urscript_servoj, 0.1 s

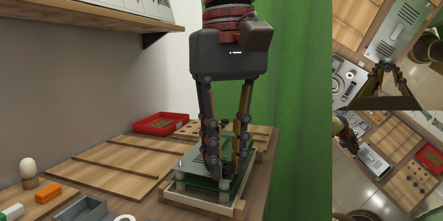R joints 6 16 37 92 0 35 86, 569 -50 908, -1 0 -100, -100 4 1, 24. Torso joints 255. Camera 705 248 1056, -16 -96 -22, -98 18 -3
servoj([0.0967, 0.2867, 0.6411, 1.5998, 0.0043, 0.6180, 1.5068])
rq_move(208)
set_torso([0.255])

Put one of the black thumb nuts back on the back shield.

servoj([0.0982, 0.2885, 0.6423, 1.5996, 0.0056, 0.6158, 1.6962])
rq_move(219)
